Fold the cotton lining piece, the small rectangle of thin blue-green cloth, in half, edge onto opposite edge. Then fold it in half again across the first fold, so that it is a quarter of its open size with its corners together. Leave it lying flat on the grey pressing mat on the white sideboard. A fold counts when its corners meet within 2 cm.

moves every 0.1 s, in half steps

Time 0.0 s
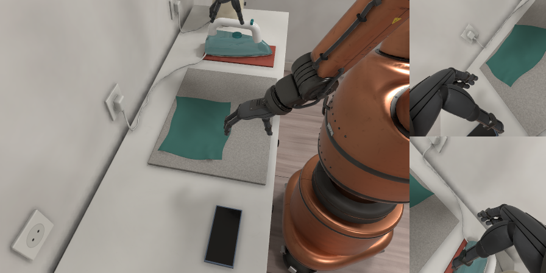C551 R515623473500600500403500524081t513490603i518589604m503590605r489590602e595525457 L522633363500600500597500477081t513510603i518411604m503411605r489410602e578521337

Rt500501500i500499500m500499500r500499500 Lt500499500i500501500m500501500r500501500
R500510489t500512501i500488501m500488500r500488500 L495506504t500489501i500512501m500512500r500512500
R499524472t500512501i500486501 L488516512t500488501i500514501r500512500
R497540453t500514500i500487500m500488500r500489500 L479528518t500486500i500513500m500512500r500511500
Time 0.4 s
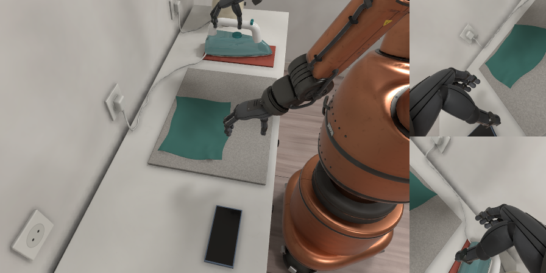C551 R515626469500600500403500524064t513501605i518576605m503579605r489579602e593526454 L520636365500600500597500477065t513500605i518424605m503421605r489421602e576522338

R495550443t500512500i500489500m500488500r500489500 L477536521t500488500i500511500m500512500r500512500
R497554438501498502500t500513500i500488500m500488500r500488500 L474538525501498502500t500488500i500512500m500512500r500512500
R497556438t500506500i500495500m500489500r500488500 L474540525t500494500i500505500m500511500r500512500
R497558438501498502500t500504500i500495500m500495500r500495500 L474540525t500495500i500505500m500505500r500505500
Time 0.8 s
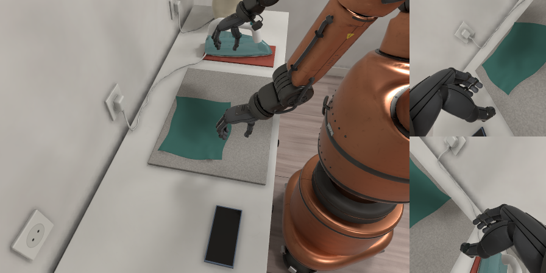C551 R514638456499600501403499522040t513513604i518565605m503565605r490565602e584531440 L514645370499600500598501478040t513488604i518435605m503435605r489435602e566529343

R497558438501498502500t500503500m500496500r500496500 L474542525501498502500t500497500m500504500r500503500
R497558438499498503500t500499500i500499500m500499500 L474544525t500497500
R498560440499498503500t501510499i500494499m500496499r500499500 L475544524499498503500t500496500i500503500m500502500
R499562442501498502500t500501500i500499500m500499500 L477546523t501487498i500508499m500504499r500501500
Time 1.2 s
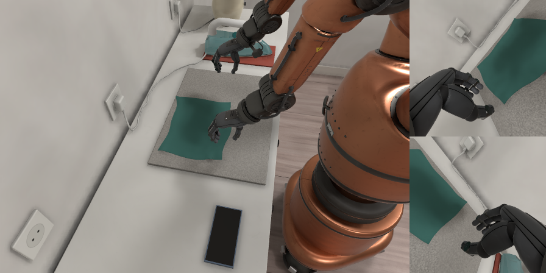C551 R513652442498600500402498521031t513518604i518560605m503561605r490563602e577540425 L508655375498600500598502480033t513483604i518439605m504438605r490437602e558538349

R498564444501498502500t500510498i500494499m500497499 L477548523502498504500t500499500i500499500m500499500
R498566451t499498500i500502500m500501500 L478550520i500497500m500499500
R499564457501498502500 L481552517
R500556470 L488550512i500499500
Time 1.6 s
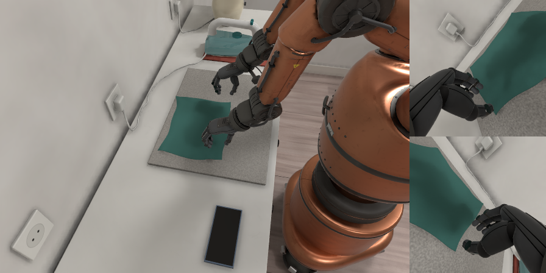C551 R512666432497600501402496519031t512518604i518561605m503562605r490563602e572552413 L504666380497600501598503480033t513483604i518438605m503438605r490437602e551549353

R501546482 L494542507
R500530491 L497526503
R501512497
hold
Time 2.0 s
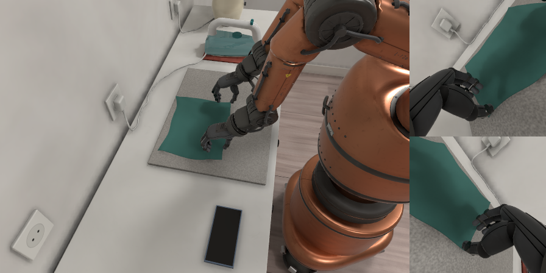C551 R512671430496600501402496519033t512517604i518562605m503562605r490563602e570559410 L503671380497600501598504480033t513483604i518438605m503438605r490437602e548554354

hold
L502500499
hold
R500502500 L500502500
R499514503 L500510500
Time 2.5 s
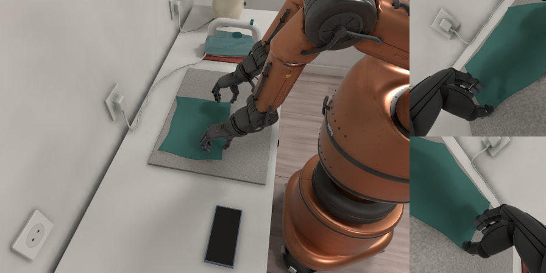C551 R512671430496600501402496519033t512517604i518562605m503562605r490563602e570559410 L503671380497600501598504480033t513483604i518438605m503438605r490437602e548555354

R500526504 L501518497
R500528504 L501520497
R500524504 L501518497
R501516502 L500512500
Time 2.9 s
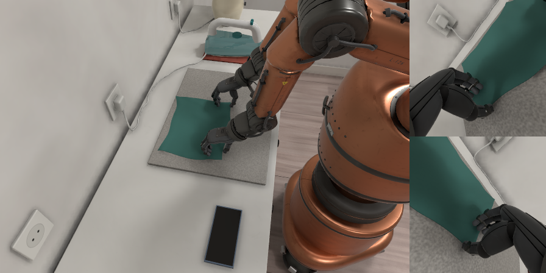C551 R512677431496600501402496519033t512517604i518562605m503562605r490563602e568564410 L503675380497600501598504480033t513483604i518438605m503438605r490437602e546558354

R500510500 L500508500
L500506500
R503506501 L500506500
Rt501500501 L500506500
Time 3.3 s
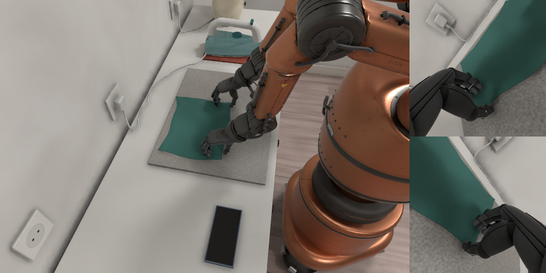C551 R512677431496600501402496519033t512517604i518562605m503562605r490563602e568564411 L503677380496600501598504480033t513484604i518438605m503438605r490437602e546560354

L500506500
Rt501499501
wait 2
R500506500t501505500i500496500m500496500r500495500 L498506501t500495500i500505500m500505500r500505500
R496506500t500505500 L496506500
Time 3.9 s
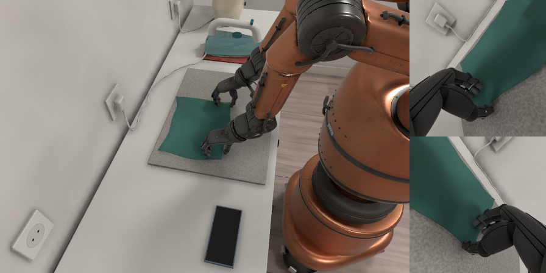C551 R512677431496600501402496519031t512517605i518561605m503561605r490562602e568564411 L503677380497600501598503480032t512484604i518439605m503439605r490438602e546560354

R494506501t500505500i500496500m500496500r500494500 L494506501i500505500m500505500r500505500
R492508501t500506499i500496500m500496500r500494500 L492506501t500494500i500505500m500505500r500505500
R492508501t501504499i500496500m500496500r500494500 L492508501i500505500m500505500r500505500
R492508501t501503499i500496500m500496500r500494500 L491508500t501493500i500505500m500505500r500506500
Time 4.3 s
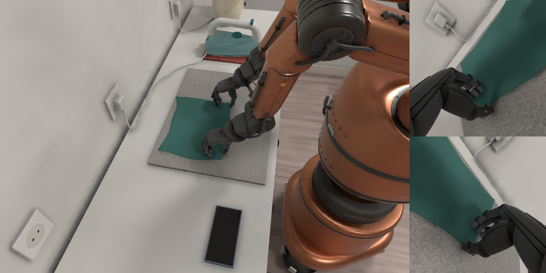C551 R511677431497600501402497519028t512515605i518556605m503556605r490554602e568564411 L502677380497600501598503480026t512484605i518446605m503446605r490445602e546560354

R491508504i500496500m500496500r500494500 L491508500t501491499i500505500m500505500r500506500
R490508502t501503500i500496500m500496500r500494500 L491508500i500505500m500505500r500506500
R492506501t501503500i500496500m500496500r500494500 L492508501t500490499i500505500m500505500r500506500
R492508501i500496500m500496500r500494500 L492510501t500491500i500506500m500505500r500506500
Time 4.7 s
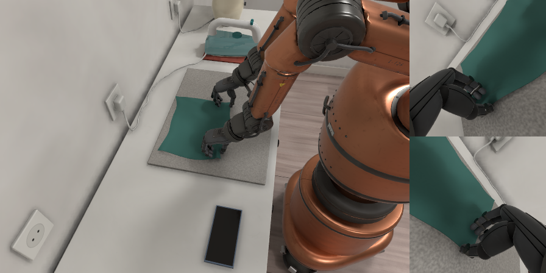C551 R510677432497600501402497519028t512511605i518551605m503551605r489548603e568565412 L501677380497600501598503480019t512482605i518451606m504451605r490452602e546560355

R490508502i500496500m500496500r500494499 L492510501t500492500i500506500m500505500r500506500
Rt501505500i500496500m500496500r500494499 L491510500t501490499i500506499m500505500r500506500
R494508501i500496500m500495500r500495500 Lt501487499i500507499m500506500r500506499
Ri500495500m500495500 Lt501486499m500506500
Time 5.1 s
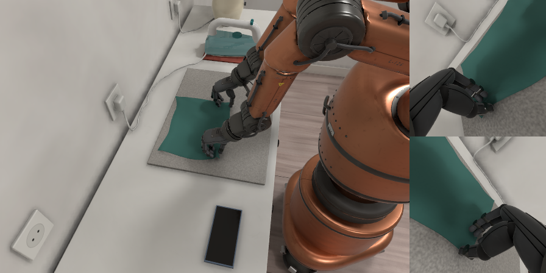C551 R509677432497600501402497519026t512507605i518546605m503546605r489539602e567565412 L500677380497600501598503480010t512481606i518459605m503458606r489460602e546560355

R496508502i500495500m500495500 Lt500486498
Ri500495499m500494500 Lm500501499
Ri500495499m500499500 Lt502477494i499506498m500504498
Rt501519498i499494498m500496498 Lt503466488i498512494m501507496
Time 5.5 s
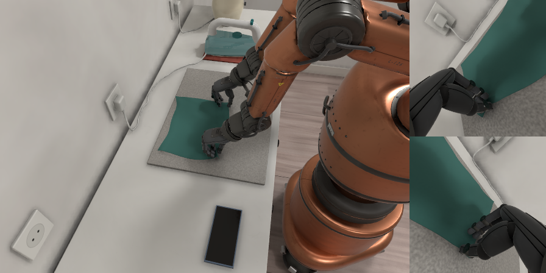C551 R508677432496600501402496519019t512510605i518540605m503543606r489538602e567565412 L500677380497600501598503480002t512477606i518463604m503462605r489462602e546560355

Rt502530493i498488494m501492496 Lt505461482i497516491m501509495
R498508501t503539487i498484491m501489494 Lt504464482
R492508501t503534487i498487492m501490495
R490506502t503529489i498489493m500493497 L499510498
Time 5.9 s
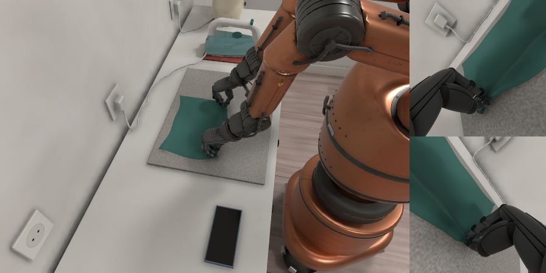C551 R508677432497600501402496519000t513523603i517533602m504536603r489538602e567565412 L500677381496600501598504480000t512470605i518463604m504464604r489462602e545561355

R490506502m501493497
R488506503i498488493
R490506502t503529488
R493506503t503529488
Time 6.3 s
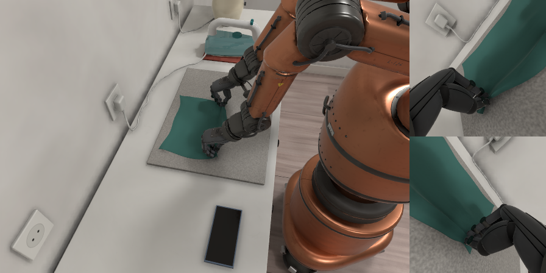C551 R507677432496600501402496519000t513524604i517534602m503536604r489538602e567565413 L499677381496600501598504480000t512470605i518463604m504464604r489462602e545561355

R495506502t503530487
hold
hold
R499490503 L502494499
R502472504500502500500 L503476503
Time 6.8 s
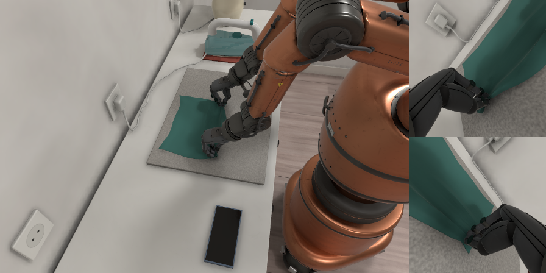C551 R506676432496600501402496519000t513526604i517535603m503536604r489538602e567565413 L500676381497600501598504480000t512470605i518463604m504463604r489462602e546560355

R511452506t503529487 L508454509
R522438510 L516436512498502501500
R529428516499502498500 L523428518499502498500
R534424522 L527424523498502496500
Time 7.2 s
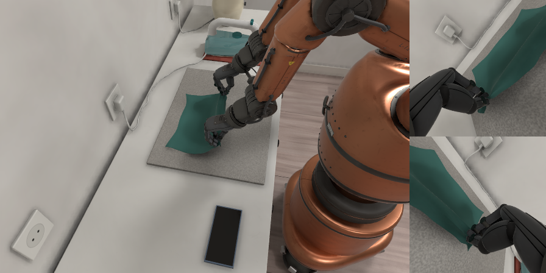C551 R510664435497600501402497521000t512529603i517536603m503536604r489538602e571552416 L503664383497600501598503479000t512470605i518462604m504463605r489462602e551548357

R539422524499502498500 L531422526
R542422525499502498500 L533422525499502498500
R543422525498502496500 L533424525498502496500
R541424524498502496500 L533426525498502496500
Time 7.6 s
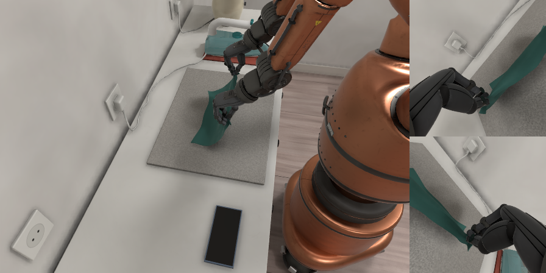C551 R518649439498600500403498522000t512529603i517536603m503536604r489538602e581535422 L509649388498600500598502478000t512469605i518462604m504463605r489462602e563533362

R535430524501502497500 L530430524
R530436518 L524436520
R521446513 L518446512
R513458510 L512458508
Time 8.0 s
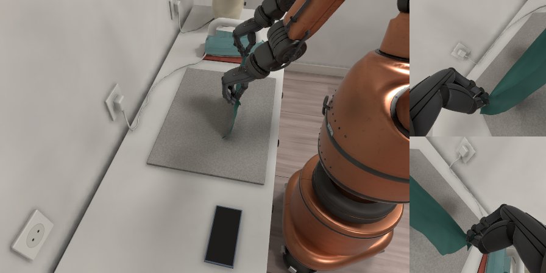C551 R526632444499600500403499523000t512529603i517536603m503536604r489538602e592524427 L515633394500600500597500477000t512469605i518462604m504463605r489462602e576523365

R506478504 L506478504
hold
L499500498499500498500
hold
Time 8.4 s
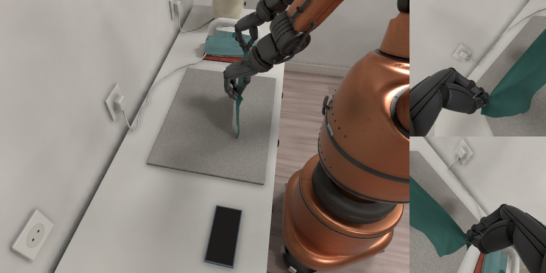C551 R527630444499600500403499523000t512529603i517536603m503536604r489538602e595522428 L516630394500600500597500477000t512469605i518462604m504463605r489462602e579521367

hold
hold
hold
hold
